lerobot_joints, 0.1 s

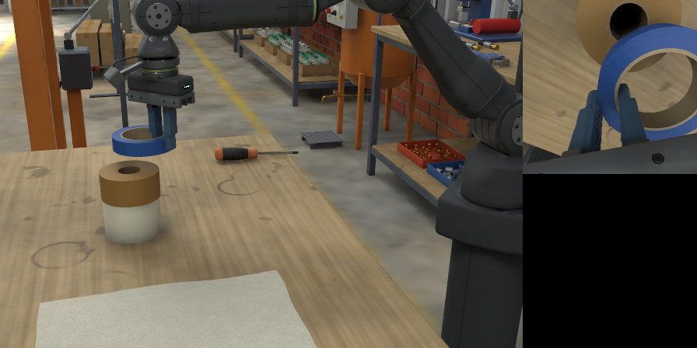R joints 43 52 40 0 89 136, 543 -479 160, 0 1 -100, 2 -100 -1, 18. Camera 1372 234 515, -79 -49 -36, -52 85 0
{"j1.pos": 42.6, "j2.pos": 51.7, "j3.pos": 39.9, "j4.pos": 0.3, "j5.pos": 88.6, "j6.pos": 136.0, "grip.pos": 16}

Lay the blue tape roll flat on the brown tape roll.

{"j1.pos": 39.8, "j2.pos": 57.0, "j3.pos": 30.4, "j4.pos": 0.3, "j5.pos": 92.7, "j6.pos": 143.5, "grip.pos": 0}
